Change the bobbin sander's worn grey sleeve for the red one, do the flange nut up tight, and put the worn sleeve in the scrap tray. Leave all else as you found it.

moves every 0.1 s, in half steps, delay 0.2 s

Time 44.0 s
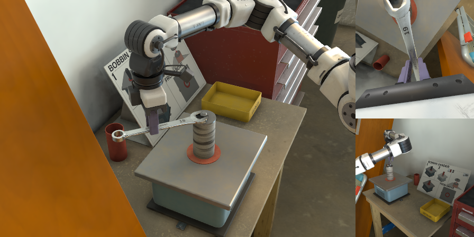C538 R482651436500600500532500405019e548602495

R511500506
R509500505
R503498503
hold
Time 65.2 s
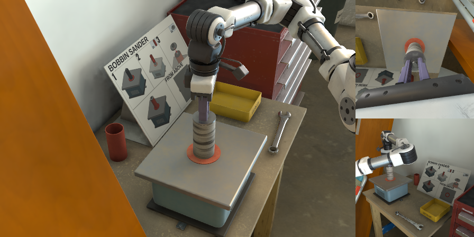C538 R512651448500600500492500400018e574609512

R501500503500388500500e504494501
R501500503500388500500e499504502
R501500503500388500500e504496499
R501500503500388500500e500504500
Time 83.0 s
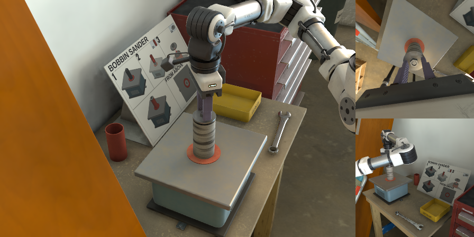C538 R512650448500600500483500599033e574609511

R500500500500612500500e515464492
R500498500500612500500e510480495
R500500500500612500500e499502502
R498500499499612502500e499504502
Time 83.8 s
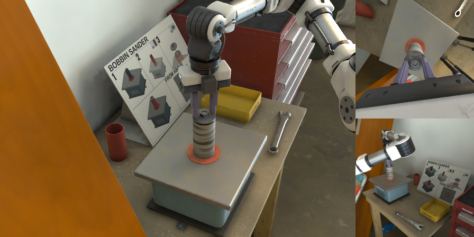C538 R512649448500600500599500515033e578599509

R500500500500612500500e500500500
R500500500500612500500e503498499
R500500500500612500500e504494499
R500500500500612500500e499504502
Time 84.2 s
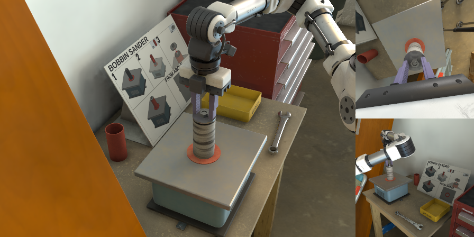C538 R512650448500600500579500439033e578599509

R499500502500612500500e499502502
R500502500500612500500e499506502
R500500500500612500500e503494499
R501500498500612500500e503498499
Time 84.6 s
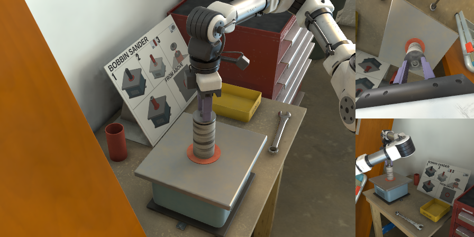C538 R512650448500600500511500401033e578599510

R502500501500612500500e499502502
R502500501500612500500e500500500
R500500500500612500500e497504501
R500500500500612500500e501496498
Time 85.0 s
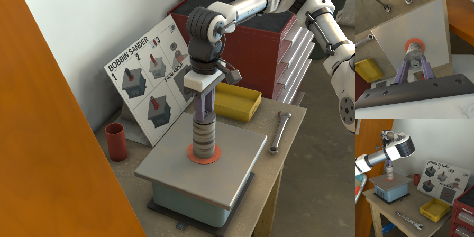C538 R513650448500600500436500423033e578599510

R498500499500610500500e498500499
R500500500500604500500e503492497
R500502500500568500500
hold
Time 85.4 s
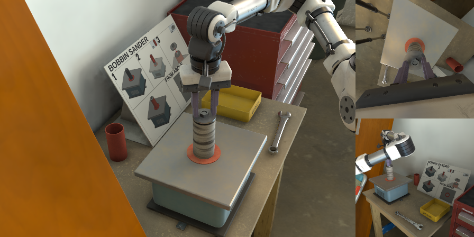C538 R512650448500600500400500493033e578599509

hold
R500500500500500500467
hold
hold
hold
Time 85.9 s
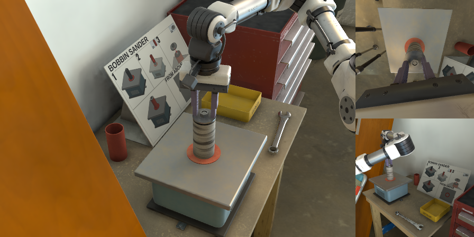C538 R512650448500600500403500523033e579598509

hold
hold
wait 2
R500498500500454500500
R500498500500410500500
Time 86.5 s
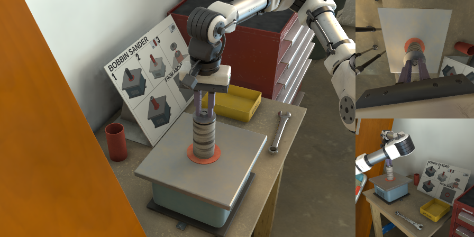C538 R512650448500600500403500523018e579597509

R500498500500390500500e477554514
R500498500500388500500
R500498500500388500500e486530506
R502498501500388500500e494512500
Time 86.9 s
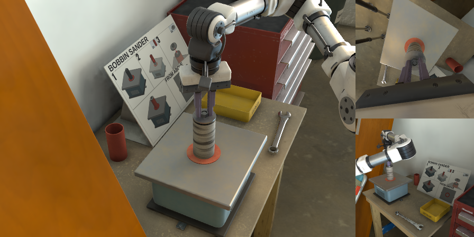C538 R512650448500600500404500473018e576604511

R502498501500388500500e503492497
R502498501500388500500
R502498501500388500500e503494499
R502498501500388500500
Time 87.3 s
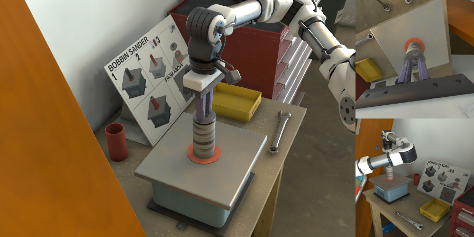C538 R512650448500600500453500412018e575608511

R502496501500388500500e503492499
R501496503500386500500e500500500
R503496503502388501500e504490499
R501498503502388501500e499504502
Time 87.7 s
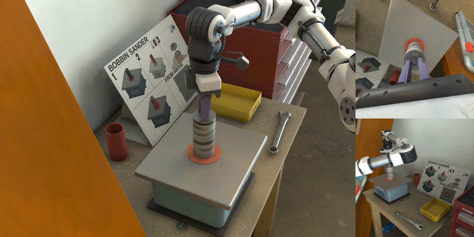C538 R512650448500600500531500405018e574609511

R501498503500388500500e503494499
R501498503500388500500e500504500
R501498504502388501500e503494499
R501496504502388501500e502496501
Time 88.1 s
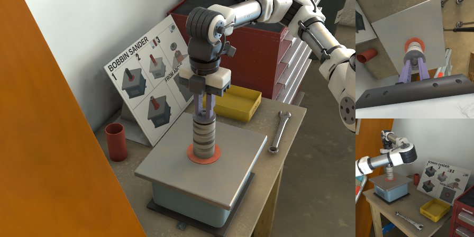C538 R512650448500600500590500457018e574608511

R501496504500388500500e504490499
R501496504500388500500e502500501
R499496504502388501500e503496499
R499496504502388501500e500502500
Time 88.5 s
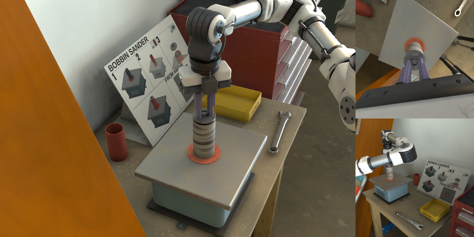C538 R512650447500600500594500535018e574608511

R499496504499388502500e503496499
R499494504499388502500e500500500
R499494504499388502500e502496501
R499494502499396502500
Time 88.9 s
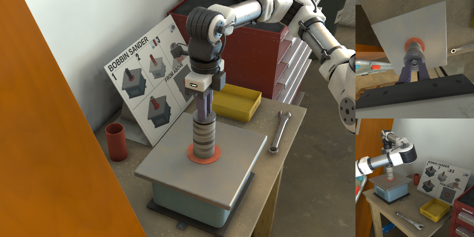C538 R512650448500600500539500592018e574608511

R497494501499434502500
R497494501499474502500
hold
hold
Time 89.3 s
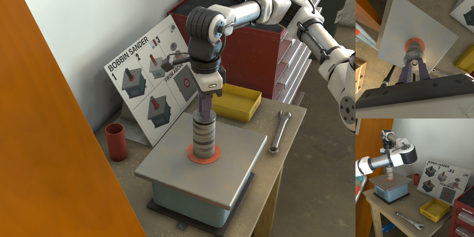C538 R512649448501600500473500596018e573611512

R497496501499500502515
hold
hold
hold
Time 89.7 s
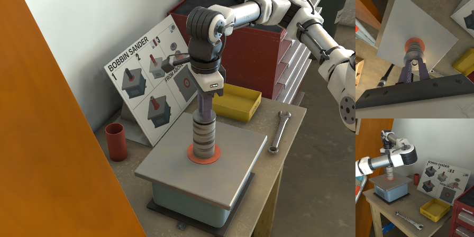C538 R512649448500600500470500595018e573611512

hold
R500498500500502500500
R500500500500508500500
R500500500500546500500e514474496
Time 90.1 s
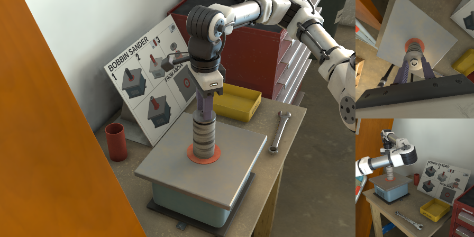C538 R512649448500600500470500595033e573611512

R502500501500586500500
R502500501500608500500
R500500500500612500500
R500502500500612500500e513468492
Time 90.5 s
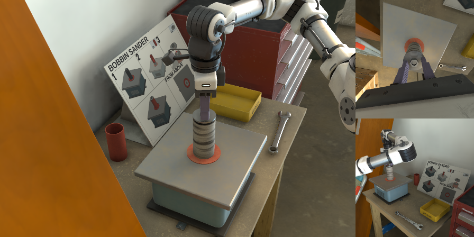C538 R512649448500600500511500599033e575606511

R500500500500612500500e508482496
R500500500500612500500e499502502
R500500500500612500500e504496499
R500500500500612500500e502502501
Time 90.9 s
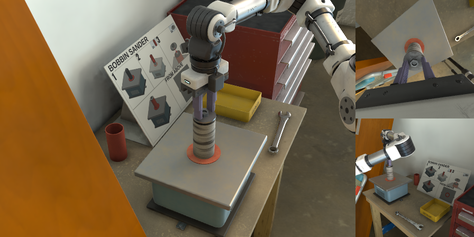C538 R512649448500600500579500561033e578599509

R500500500500612500500e502498501
R500500500499612502500e499502502
R500502500500612500500e499506504
R500500500500612500500e500500500
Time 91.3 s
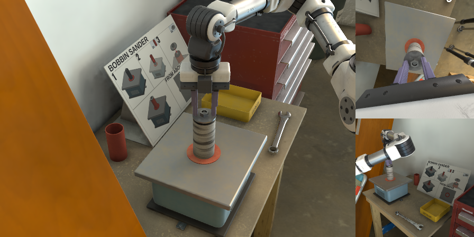C538 R512649448500600500599500485033e578599509

R500500500500612500500e501498498
R500500500500612500500e503494499
R500500500500610500500e497504501
R498500499500612500500e498502499
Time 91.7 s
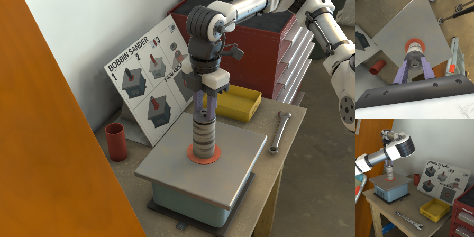C538 R512649448500600500558500418033e578599509

R499502497500612500500e497506501
R500502500500612500500e503494499
R500500500500612500500e502496501
R502500501500612500500e500502500
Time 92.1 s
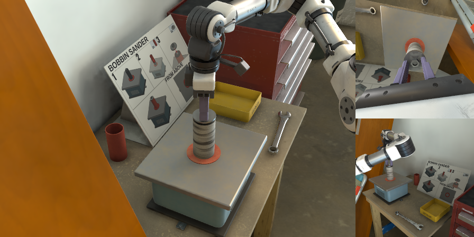C538 R512649448500600500481500402033e578599509

R500500500500612500500e500500500
R500500500500612500500e496506501
R500498500500612500500e501494498
R500500500500612500500e498500499
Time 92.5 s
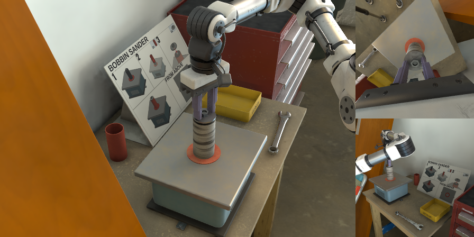C538 R512649448500600500416500446033e578599509

R500500500500604500500e503490497
R500500500500566500500
R500500500500526500500
hold
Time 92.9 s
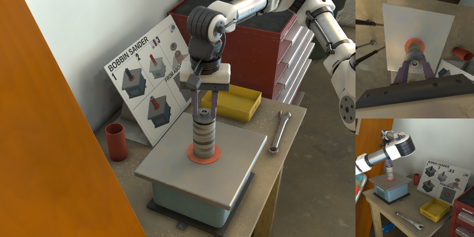C538 R512649448500600500402500518033e578598509

R500500500500500500467
hold
hold
hold
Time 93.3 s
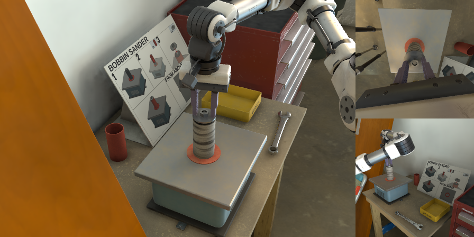C538 R512649448500600500403500523032e579597509

hold
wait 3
R500500500500456500500
R500500500500410500500e481546513
R500500500500388500500
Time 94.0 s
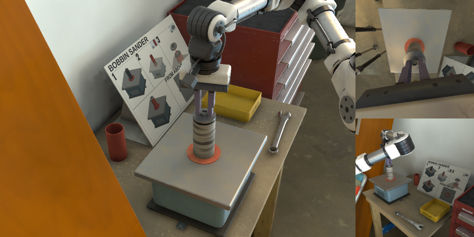C538 R512649448500600500403500523018e579597509

R502500501500388500500
R502500501501388498500e486530504
R502500501501388498500e493516502
R502500501500388500500e503494499
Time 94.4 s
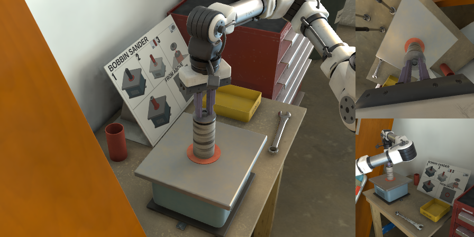C538 R512649448500600500411500454018e575606511

R502498501500388500500
R502498501500388500500e503494499
R502498501500388500500
R502498501502388501500e503492499
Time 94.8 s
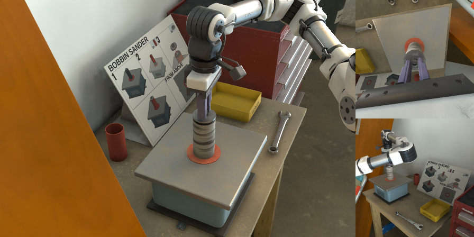C538 R512649448500600500472500404018e574608512

R502498501502388501500e500500500
R502498501500388500500e504490499
R502498501500388500500e503496499
R501498503502388501500e504490499
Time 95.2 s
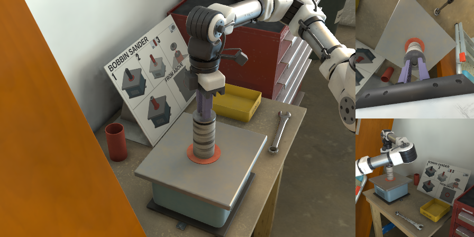C538 R512649448500600500549500413018e574608511

R501496503500388500500e500502500
R501496503500388500500e502496501
R501496503502388501500e498502499
R501496503502388501500e502498501
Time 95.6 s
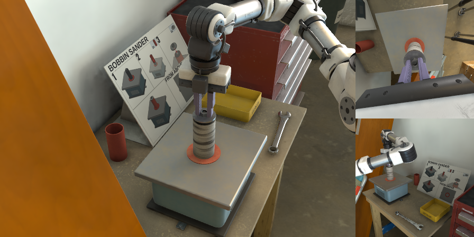C538 R512649448500600500597500475018e574608511

R499498502500388500500e498504499
R499500502500388500500e502496501
R499500502500388500500e504490499
R499498502502388501500e503494499
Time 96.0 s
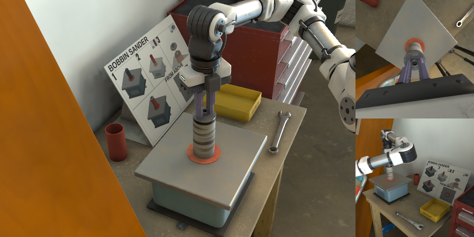C538 R512649448500600500585500553018e574608511

R499498502502388501500e501498498
R499500502500388500500e498504499
R499500502500396500500
R500500500500432500500
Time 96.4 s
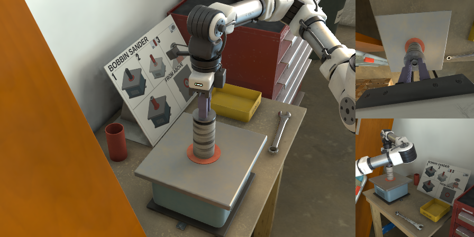C538 R512649448500600500520500598018e575608511

hold
hold
hold
R499498502
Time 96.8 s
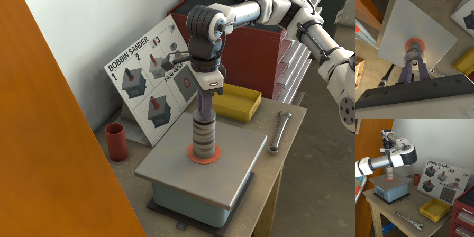C538 R512649448500600499471501596018e573611512

R497496501
R497494501
R500494500
hold
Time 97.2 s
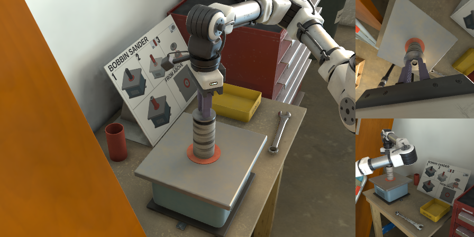C538 R512648448500600500471500596018e573611512

hold
hold
R498484499
R504470501
R525466508
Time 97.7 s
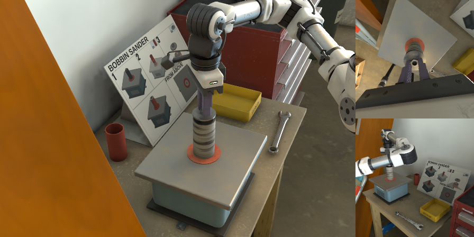C538 R512648448500600500471500596018e573610512

R547474517e547486511
R564484523e576472512
R568496524e587476511
R567512526
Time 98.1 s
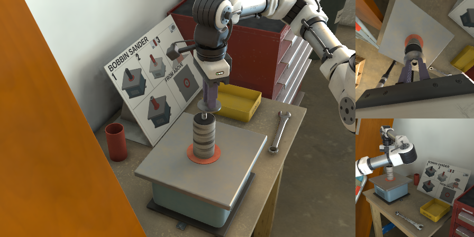C538 R517642449500600500471500596018e578608512

R560526528
R557538526
R554546521
R543554516e552536508
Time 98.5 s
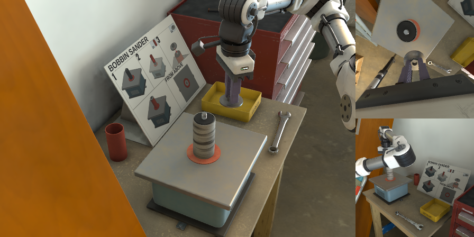C538 R531644455500600500471500596018e594608515

R530562510
R517570505
R511572506
R505572504
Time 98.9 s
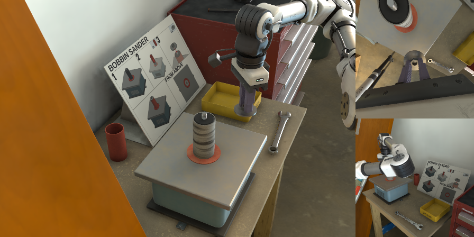C538 R540655458500600500471500596018e605616518

R504568499
R503556499
R500540500
R500522500
